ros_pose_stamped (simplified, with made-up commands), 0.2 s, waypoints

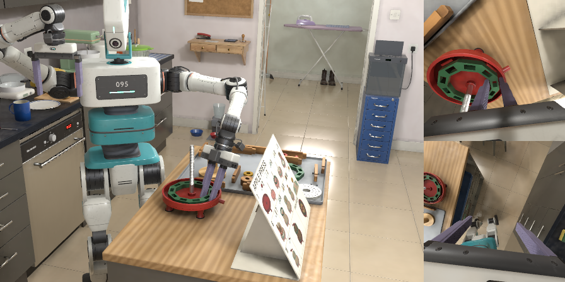R 360 -230 1260, 0 0 -100, -34 -94 0, 128. L 631 228 941, 24 -36 -90, 83 56 -1, 28. Base. Camera 1996 -168 1679, -90 27 -35, 28 96 2
right_pose: {position: {x: 0.3600, y: -0.2303, z: 1.2600}, orientation: {x: 0.985, y: -0.174, z: 0.001, w: 0.000}}
right_gripper: {position: 0.1280}
left_pose: {position: {x: 0.6306, y: 0.2275, z: 0.9409}, orientation: {x: 0.455, y: 0.863, z: -0.105, w: 0.192}}
left_gripper: {position: 0.0277}
base: {forward: 0.0000, left: 0.0000, turn_left: 0.000}

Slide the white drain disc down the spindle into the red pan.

left_pose: {position: {x: 0.6280, y: 0.2300, z: 0.9539}, orientation: {x: 0.456, y: 0.863, z: -0.105, w: 0.192}}
left_gripper: {position: 0.0377}
